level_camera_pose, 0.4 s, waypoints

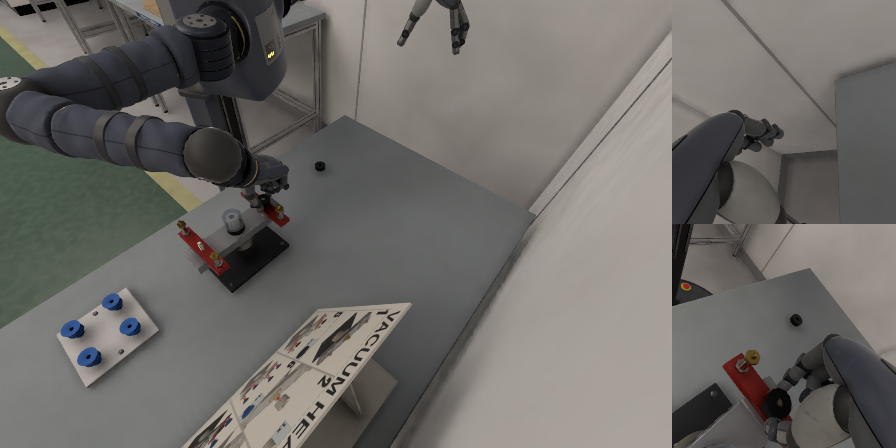R -135 469 432, 1 100 0, 34 0 94, 15, tips 13 26 125, 16 67 126, 6 45 69, -10 42 62, -21 41 56. L 209 274 717, 0 100 0, -97 0 23, 96, tips 15 12 123, 21 -106 124, 4 -106 125, -13 -107 122, -28 -104 102. Base. Camera 587, 2 78 62, 100 -3 0
R466617358501600500534500594015t500500500i500500500m500500500r500500500l500500500 L552569429500600500403500523096t500500500i500500500m500500500r500500500l500500500 B500500500

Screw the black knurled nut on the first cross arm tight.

R466617358501600500534500594016t488501500i513499500m500499499
